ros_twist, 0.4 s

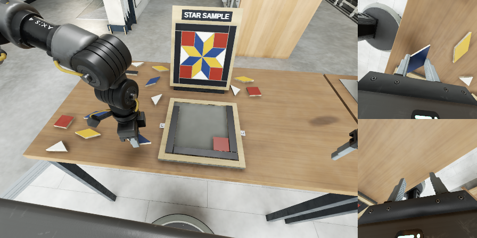R 379 -450 86, 0 1 -100, -39 -92 0, 62. L 383 191 62, 0 1 -100, 96 27 0, 37. Base. Head 8 52. Camera 124 11 524, 61 9 -79, 14 -99 0

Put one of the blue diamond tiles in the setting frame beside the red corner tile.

right_twist: {linear: {x: 0.000, y: 0.000, z: 0.000}, angular: {x: 0.00, y: 0.00, z: 0.00}}
right_gripper: {position: 0.062}
left_twist: {linear: {x: 0.042, y: -0.171, z: 0.003}, angular: {x: 0.01, y: 0.01, z: -0.69}}
left_gripper: {position: 0.034}
cmd_vel: {linear: {x: 0.000, y: 0.000}, angular: {z: 0.000}}
head: {pan: 0.00, tilt: 0.00}
